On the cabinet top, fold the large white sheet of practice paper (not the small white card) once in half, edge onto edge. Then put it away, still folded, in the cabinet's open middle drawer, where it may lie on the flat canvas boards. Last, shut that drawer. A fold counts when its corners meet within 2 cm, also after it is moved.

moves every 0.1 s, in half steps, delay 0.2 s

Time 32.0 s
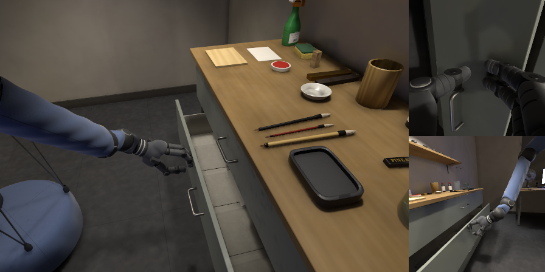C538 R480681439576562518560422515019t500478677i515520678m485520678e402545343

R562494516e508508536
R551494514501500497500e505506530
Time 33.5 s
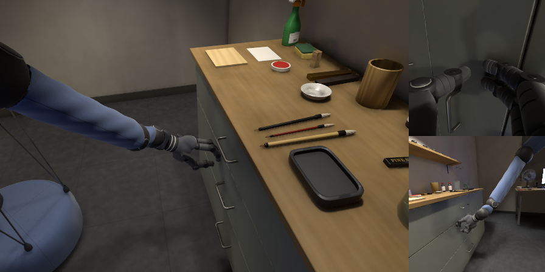C538 R503680444579559519557419514016t500478677i515517677m485517677e405547355

R453484491t500480500i500523501m500523501
R434478485i500523500m500523500e496486458
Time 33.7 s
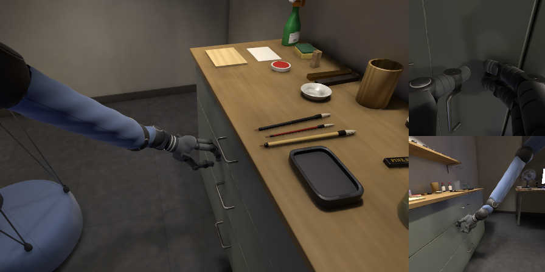C538 R502680444578559519557419514026t500475677i515523678m485524678e405546354

R429474485i500510500m500510500e496482458
R432466486i500502500m500502500e496482457
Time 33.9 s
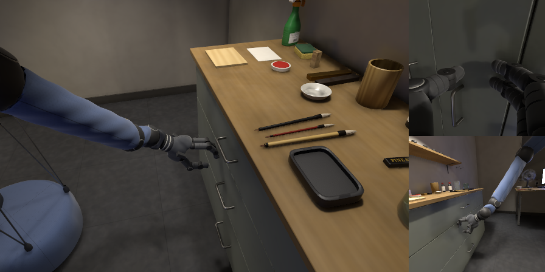C538 R495678442578559519558419514055t500461677i515539678m485539678e404545349

R427464484e492482454
R425460484e494480453
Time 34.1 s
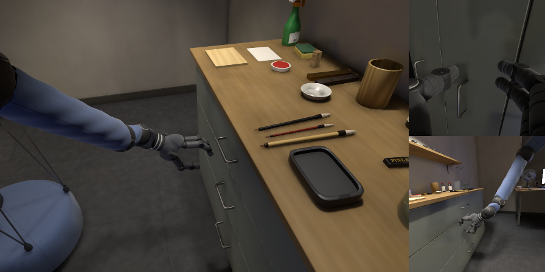C538 R488675441578559519558419514062t500458677i515542678m485543678e404542344

R429462483e494480457
R455474490
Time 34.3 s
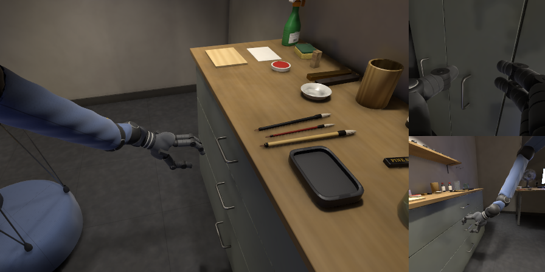C538 R480671439578559519558419514061t500458677i515541678m485541678e403540339

R482488498
hold
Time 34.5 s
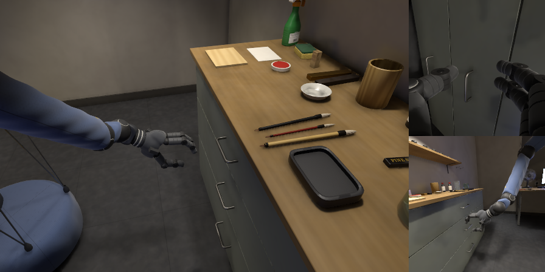C538 R475668437578559519558419514061t500458677i515541678m485541678e403538336

hold
hold
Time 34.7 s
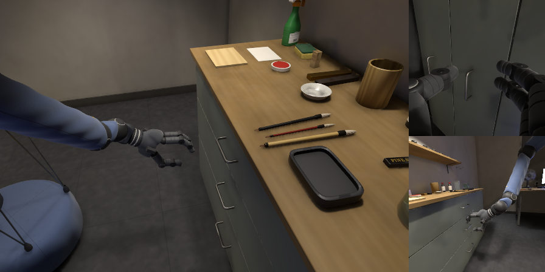C538 R475668438578559519558419514061t500458677i515541678m485541678e403538336

hold
hold
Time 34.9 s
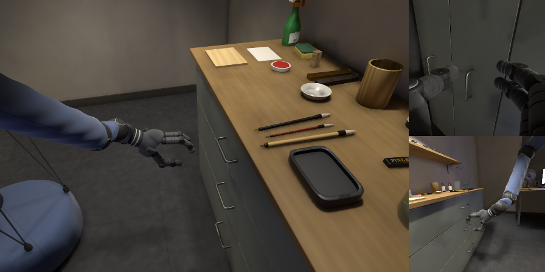C538 R475668438578559519558419514061t500458677i515541678m485541678e403538336

hold
hold
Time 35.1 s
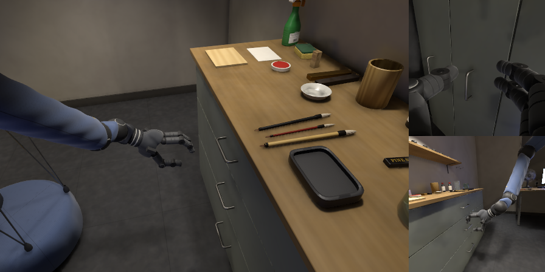C538 R475668437578559519557419514061t500458677i515541678m485541678e403538336

hold
hold
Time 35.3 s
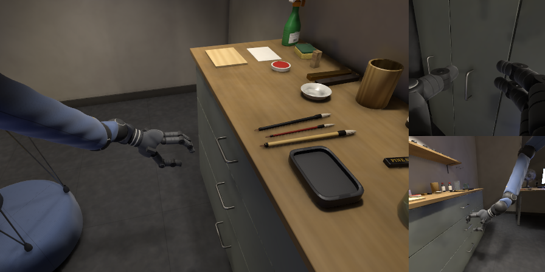C538 R475668437578559519557419514061t500458677i515541678m485541678e403538336

hold
hold
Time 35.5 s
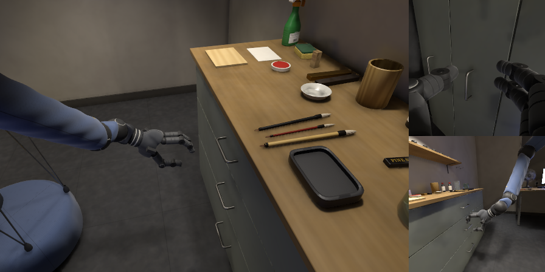C538 R475668437578559519557419514061t500458677i515541678m485541678e403538336

done
